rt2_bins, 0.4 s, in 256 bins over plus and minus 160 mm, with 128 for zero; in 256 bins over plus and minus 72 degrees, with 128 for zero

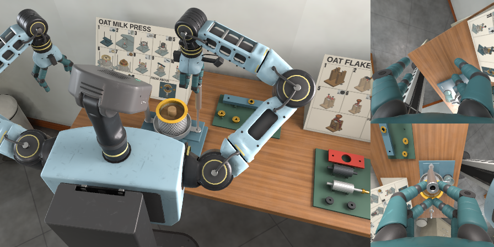R 365 -144 330, 0 -1 -100, -99 13 0, 14, tips 19 -15 130, 19 15 130, -19 7 128, -19 -5 127. L 402 329 270, 0 0 -100, 79 -61 0, 84, tips 18 50 131, 19 -50 131, -19 -50 131, -19 50 131. Base. Camera -347 -228 1083, 59 9 -80, 13 -99 -2

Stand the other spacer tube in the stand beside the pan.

0 132 127 110 128 128 128 255 128 128 128 128 128 128 128 128 128 128 128 128 128 128 128 128 128 128 64 128 128 128 128 128 128 128 128 128 128 128 128 128 128 128
